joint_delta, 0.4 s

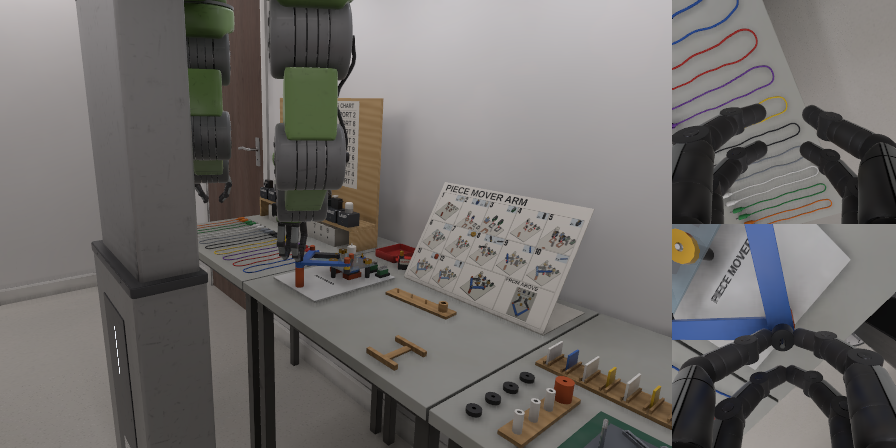R joints -61 -2 49 56 133 130 -26, 298 195 96, 0 0 -100, -76 -65 0, 14, tips 19 -16 146, 18 14 146, -18 7 146, -18 -4 146. L joints 66 -20 72 66 107 163 16, 236 550 194, 0 0 -100, -91 42 0, 30, tips 18 23 147, 18 -23 147, -18 -23 146, -18 23 147. Torso joints 764. Base. Camera -314 -778 480, 59 76 -25, 79 -61 2

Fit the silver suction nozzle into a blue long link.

R500499499502502497502502t500499500i500501500m500501500r500499500 L500500500500500500500499t500500500i500500500m500500500r500500500 B500500500
